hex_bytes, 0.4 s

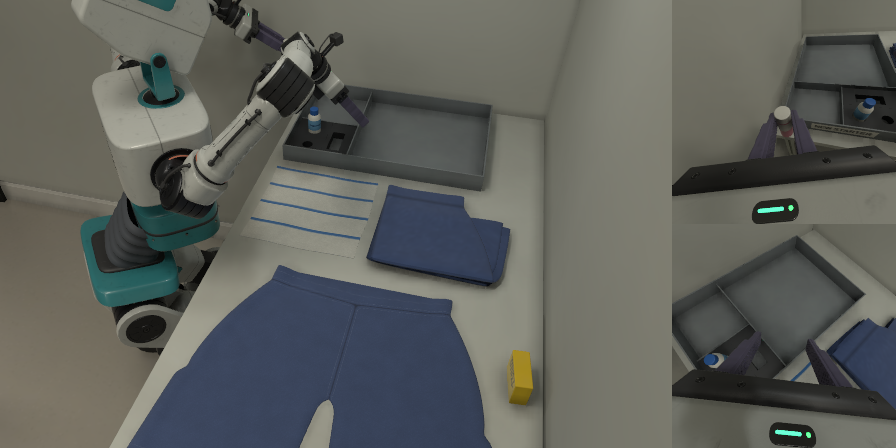R 51 847 1311, 52 81 28, 46 1 -89, 84. L -135 840 1637, 81 58 7, 8 1 -100, 26. Base. Camera 1009, 0 69 73, 100 -1 0

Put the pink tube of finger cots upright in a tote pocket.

8F5C0183D7638038BE4EE800800800800800800D4A800800800
